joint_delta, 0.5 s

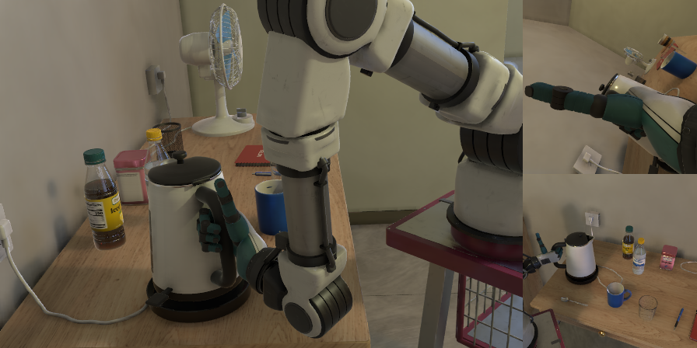R joints 5 53 -5 133 77 -98 98, 684 -390 185, 67 -72 16, -74 -66 11, 23, tips 118 2 56, 20 40 64, 5 40 64, -10 37 59. Camera 1086 288 559, -60 -72 -36, -75 66 -7

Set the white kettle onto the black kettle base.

R498521497490509489503502t500500500i499502495m500503498r500503499
